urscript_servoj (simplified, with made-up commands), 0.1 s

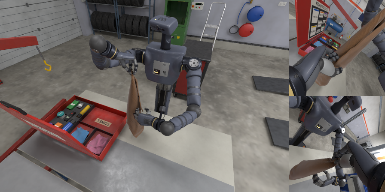R joints 99 20 -50 67 136 -115 -74, 454 -75 586, -1 30 -95, -85 50 17, 0, tips 10 40 125, 24 47 125, 3 54 128, -13 47 122, -28 49 110. L joints 52 16 -33 73 112 -91 9, 491 3 352, -81 -47 -34, -50 87 -1, 31, tips 15 -24 124, 21 -70 126, 4 -70 125, -13 -71 122, -28 -73 109. Torso joints 808. Base. Camera 1011 228 982, -69 -28 -67, -38 92 1
right: servoj([1.7317, 0.3559, -0.8812, 1.1706, 2.3817, -2.0119, -1.2908])
right: rq_move(255)
right: set_thumb([0.010, 0.040, 0.125])
right: set_index([0.024, 0.047, 0.125])
right: set_middle([0.003, 0.054, 0.128])
right: set_ring([-0.013, 0.047, 0.122])
right: set_little([-0.028, 0.049, 0.110])
left: servoj([0.9082, 0.2862, -0.5752, 1.2717, 1.9473, -1.5872, 0.1642])
left: rq_move(171)
left: set_thumb([0.015, -0.024, 0.124])
left: set_index([0.021, -0.070, 0.126])
left: set_middle([0.004, -0.070, 0.125])
left: set_ring([-0.013, -0.071, 0.122])
left: set_little([-0.028, -0.073, 0.109])
set_torso([0.808])
set_base([0.000, 0.000, 0.0000])

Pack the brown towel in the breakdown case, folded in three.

right: set_thumb([0.017, 0.066, 0.114])
right: set_index([0.020, 0.036, 0.120])
right: set_middle([0.005, 0.041, 0.122])
right: set_little([-0.028, 0.050, 0.109])
left: servoj([0.8976, 0.2890, -0.5752, 1.2903, 1.9460, -1.5812, 0.1704])
left: set_thumb([0.015, -0.024, 0.125])
left: set_index([0.021, -0.071, 0.126])
set_base([0.000, 0.000, 0.0003])
